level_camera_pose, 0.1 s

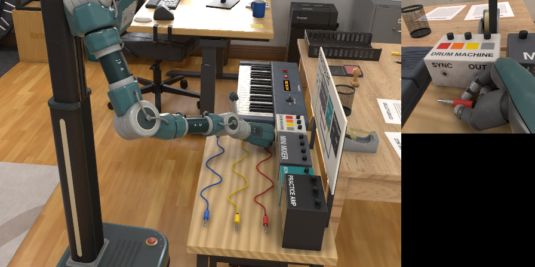R 234 819 1449, 22 70 68, 97 -12 -19, 2, tips 19 34 125, 16 58 125, 6 43 72, -10 40 64, -21 39 58. Base. Camera 832, 1 49 87, 100 -2 0
R558705612522570568597488481002t500500500i500500500m500500500r500500500l500500500 B500500500

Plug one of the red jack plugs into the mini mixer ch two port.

R558706612522570568597488481000t497508498i501494498m500500497r500500497l501500499
